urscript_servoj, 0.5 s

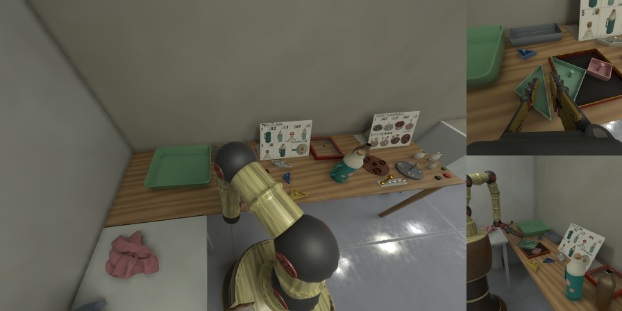R joints -22 14 58 110 -142 57 2, 534 52 891, 78 -24 -58, -29 -96 0, 25. Torso joints 290. Base. Camera 53 175 1779, 64 -16 -75, -23 -97 0
servoj([-0.3878, 0.2529, 1.0049, 1.9247, -2.4760, 0.9917, 0.0289])
rq_move(207)
set_torso([0.290])
set_base([0.000, 0.000, 0.0000])

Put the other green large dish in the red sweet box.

servoj([-0.4588, 0.2615, 1.0159, 1.9150, -2.5001, 0.9890, 0.0440])
set_base([0.000, 0.000, 0.0001])
